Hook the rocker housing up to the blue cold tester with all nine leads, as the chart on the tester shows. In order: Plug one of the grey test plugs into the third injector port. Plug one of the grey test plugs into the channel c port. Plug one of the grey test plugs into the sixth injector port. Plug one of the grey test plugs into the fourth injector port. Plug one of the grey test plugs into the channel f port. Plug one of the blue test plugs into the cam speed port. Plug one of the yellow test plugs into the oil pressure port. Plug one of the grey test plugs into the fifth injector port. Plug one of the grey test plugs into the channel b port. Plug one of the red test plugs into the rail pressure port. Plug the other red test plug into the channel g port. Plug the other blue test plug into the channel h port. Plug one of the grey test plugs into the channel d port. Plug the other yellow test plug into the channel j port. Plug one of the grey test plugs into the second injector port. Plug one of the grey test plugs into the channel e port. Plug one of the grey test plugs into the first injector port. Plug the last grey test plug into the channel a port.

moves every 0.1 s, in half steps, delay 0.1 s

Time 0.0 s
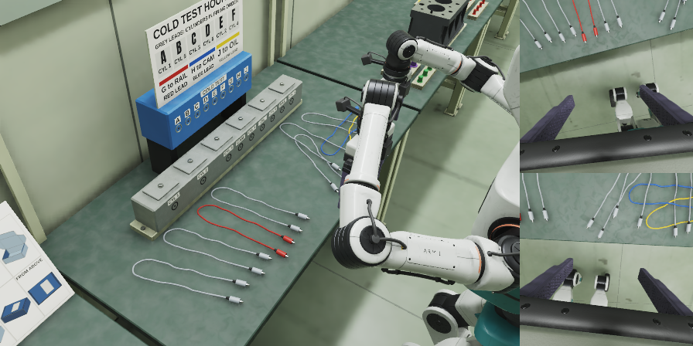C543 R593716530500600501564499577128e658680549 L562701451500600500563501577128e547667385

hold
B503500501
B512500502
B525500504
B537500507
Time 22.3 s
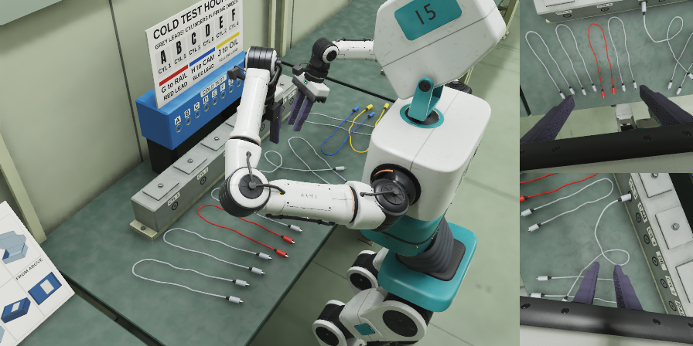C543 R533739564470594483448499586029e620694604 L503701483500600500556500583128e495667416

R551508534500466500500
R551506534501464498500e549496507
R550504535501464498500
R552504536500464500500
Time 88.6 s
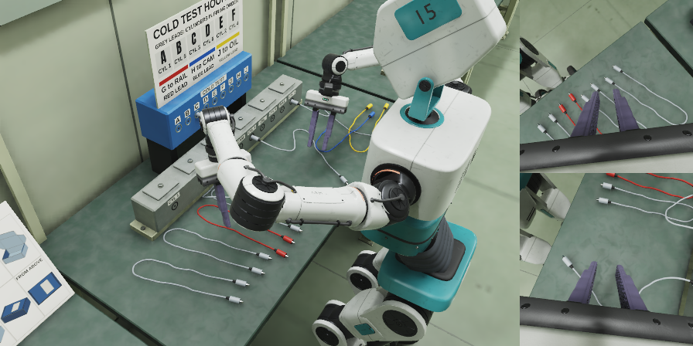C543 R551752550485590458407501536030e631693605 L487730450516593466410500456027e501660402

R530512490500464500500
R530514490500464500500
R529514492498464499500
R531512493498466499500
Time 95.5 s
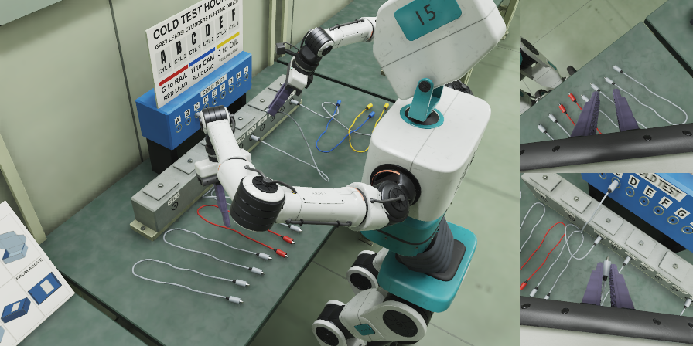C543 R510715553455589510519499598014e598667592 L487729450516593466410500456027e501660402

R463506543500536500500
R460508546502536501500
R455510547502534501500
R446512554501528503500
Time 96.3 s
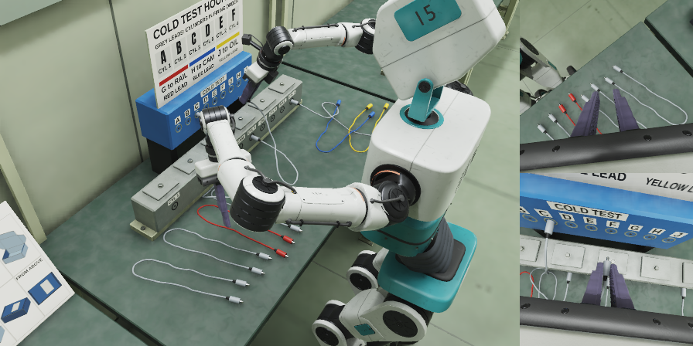C543 R489720574463589526557499582014e584669582 L487729450516593466410500456027e501660402

R462510524
R480504511
R493500501501500503500
hold
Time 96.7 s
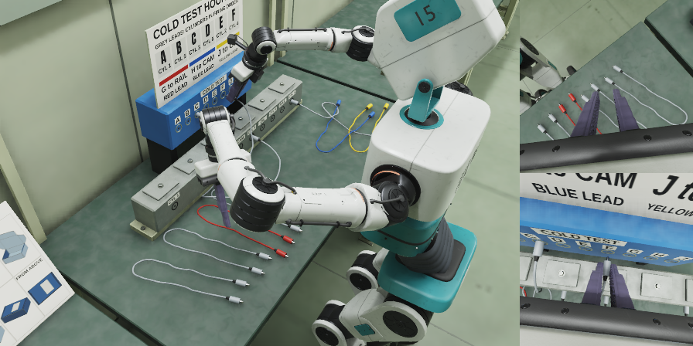C543 R480723580463589527557499583014e579672577 L487729450516593466410500456027e501660402

hold
hold
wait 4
R497502503
R493502506499500497500
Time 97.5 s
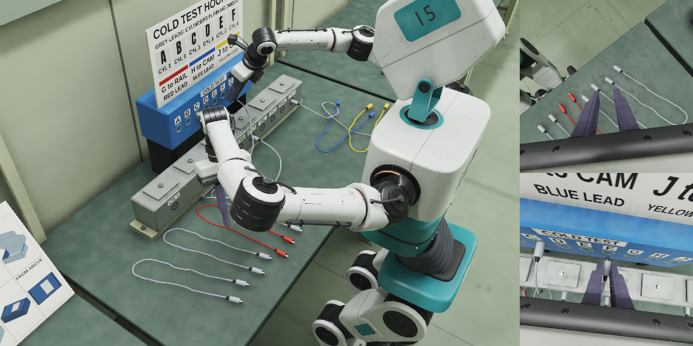C543 R480723580462589527557499582014e579671578 L487729450516593466410500456027e501660402

R492502503
R493500501
R495500502
R494500504
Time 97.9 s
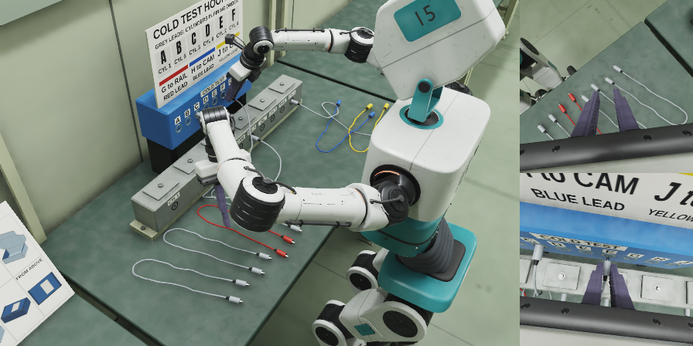C543 R479723581463589527557499582014e577672576 L487729450516593466410500456027e501660402

R494500504
R495500502
R494500504
R492500503
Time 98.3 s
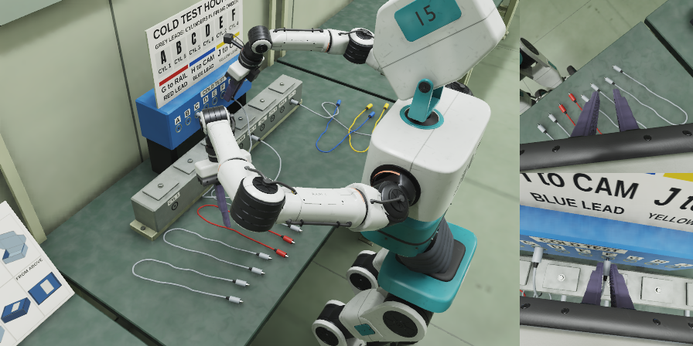C543 R478723581464589526557499582014e576672575 L487729450516593466410500456027e501660402

R494500504
hold
hold
R491500505
R489500506
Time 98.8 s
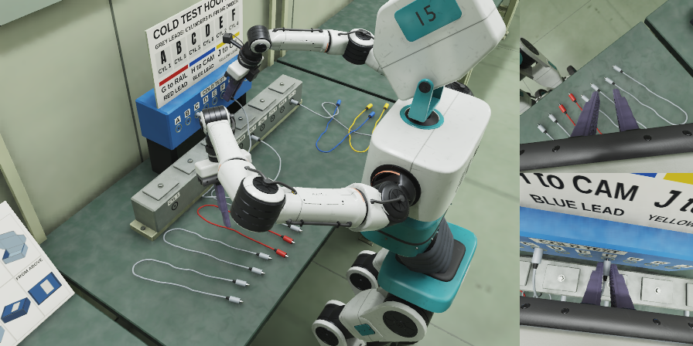C543 R478723582464589526557499582014e576672574 L487729450516593466410500456027e501660402

R489502506
R486502507
R485502509
R485500509
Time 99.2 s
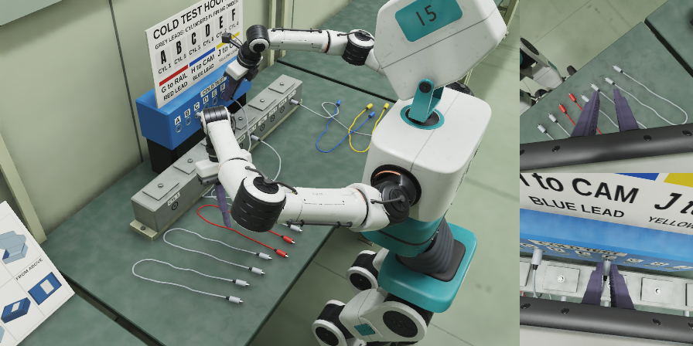C543 R477723582464590526557499582014e575673573 L487729450516593466410500456027e501660402

hold
R491502505
R495502502
R500502500
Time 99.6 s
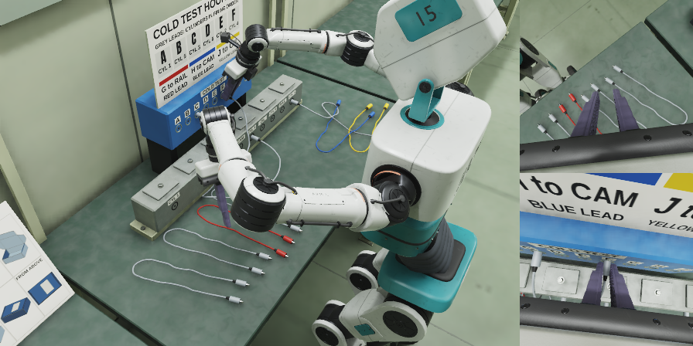C543 R476723583465590526557499582014e574673572 L487729450516593466410500456027e501660402

R503502497
R504502495
R505502493
hold
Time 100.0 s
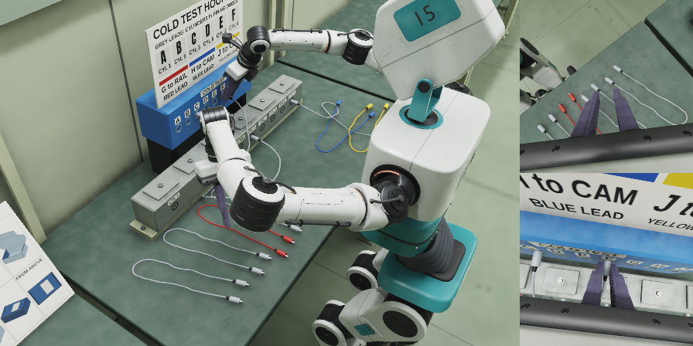C543 R476723583463589527557499582014e576673574 L487729450516593466410500456027e501660402

hold
R505502493498498499515
R507502494498498499514
R507502494499500497500
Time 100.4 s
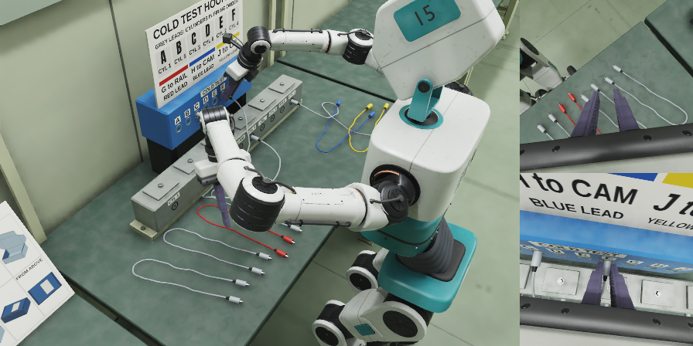C543 R476723583462588527557499582014e576673575 L487729450516593466410500456027e501660402

hold
hold
hold
hold
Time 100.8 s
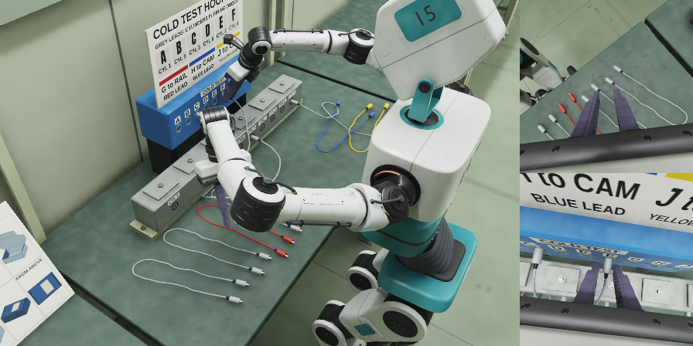C543 R477724582463589527557499582028e576673575 L487729450516593466410500456027e501660402

hold
R507478494
R517458490
R540450492500506500500
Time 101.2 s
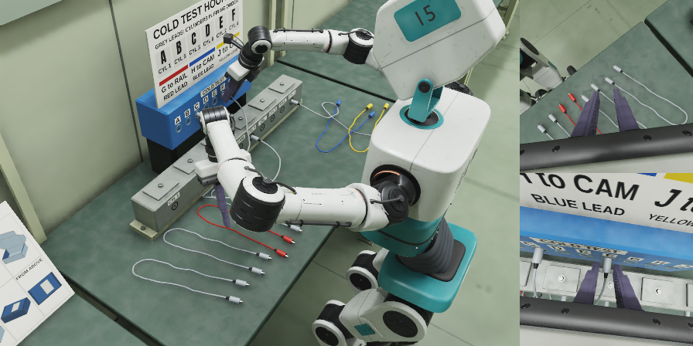C543 R478722581463589527557499582028e577672575 L487729450516593466410500456027e501660402

R563454499498512499500e541464532
R577476512498520499500
R583500523498524499500
R586516528499526497500
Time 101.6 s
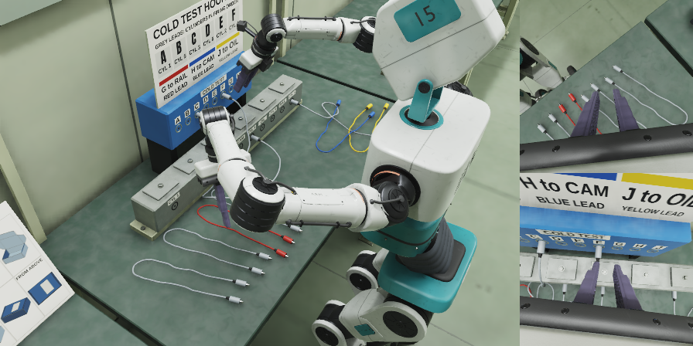C543 R490713581465589530564499577028e585665582 L487729450516593466410500456027e501660402

R589520532499528497500
R590520532499528497500
R590518532499528497500e557500536
R590518532499528497500e558498532
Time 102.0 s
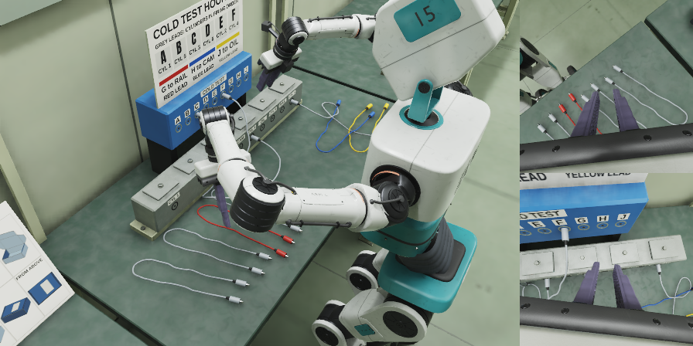C543 R509716588472589536578500563028e598666592 L487729450516593467410500456027e501660402

R590518532499528497500e560504528
R591520530499528497500e559508526
R591520530499528497504e559510524
R587522531498528499500e558512521
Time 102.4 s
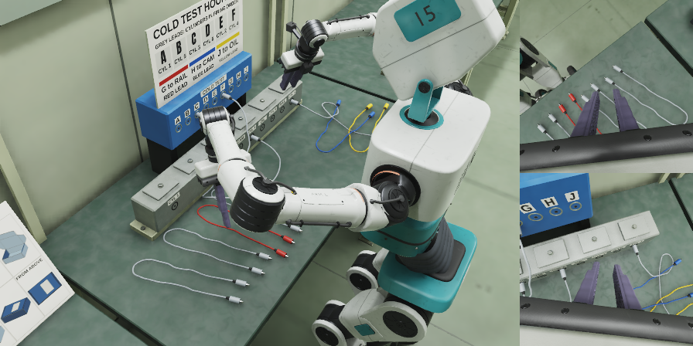C543 R529720594480589540589499545028e611667598 L487729450516593466410500456027e501660402

R584530532498530499500e555516518
R580536530499530497500
R579540530499530497500
R579542530499530497500
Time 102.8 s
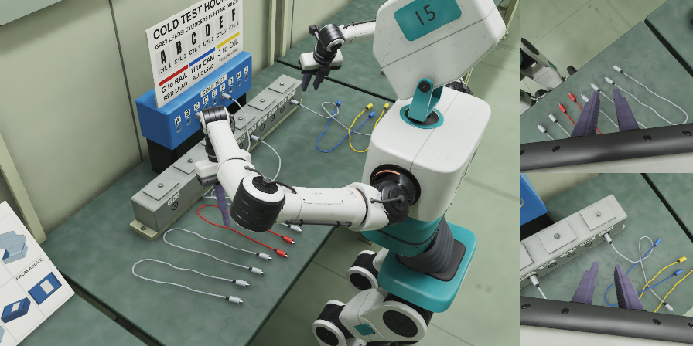C543 R548726601489590543597500525032e624670602 L487729450516593467410500456027e501660402

R579544528498530499500
R579544530498530499500
R578542531498530499503
R578542531500528500500
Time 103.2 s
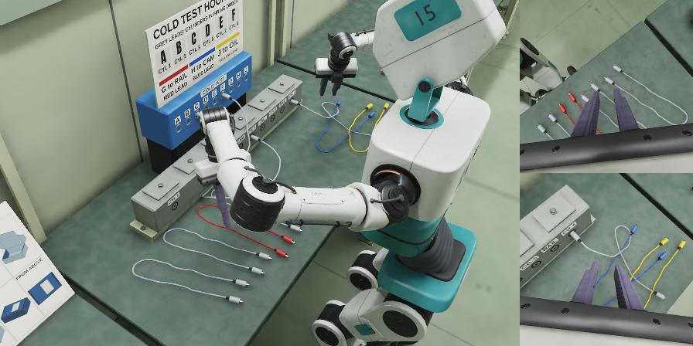C543 R566736607499590543600500502032e637677605 L487729450516593467410500456027e501660402

R579542530501528498500
R576542531499530497500e554516494
R574542530498530499497e553516491
R575542528500530500500
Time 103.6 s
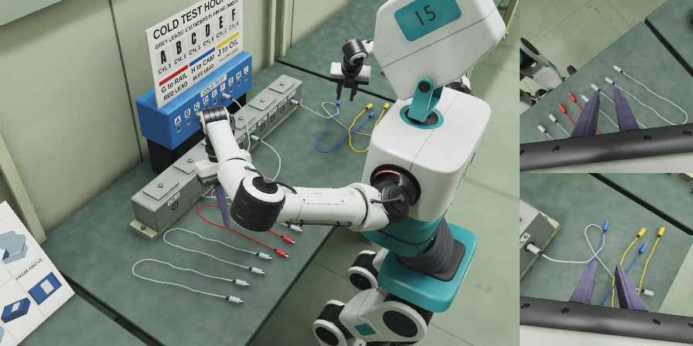C543 R585746615511590541597499477035e653683603 L487729450516593467410500456027e501660402

R578542527500530500500
R578542527500528500507
R574540526500528500500
R559530520500522500500
